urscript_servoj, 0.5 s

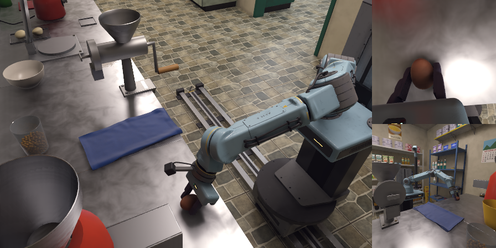R joints -41 67 -54 63 -109 -51 1, 780 212 21, 49 0 -87, 1 -100 0, 42. Torso joints 511. Base. Camera 973 630 711, -31 -67 -67, -91 41 0
servoj([-0.7185, 1.1638, -0.9497, 1.1040, -1.9013, -0.8828, 0.0198])
rq_move(107)
set_torso([0.511])
set_base([0.000, 0.000, 0.0000])

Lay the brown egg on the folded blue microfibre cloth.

servoj([-0.6122, 1.0908, -0.9279, 1.1364, -1.8806, -0.9106, -0.1119])
rq_move(120)
set_base([0.000, 0.000, 0.0001])
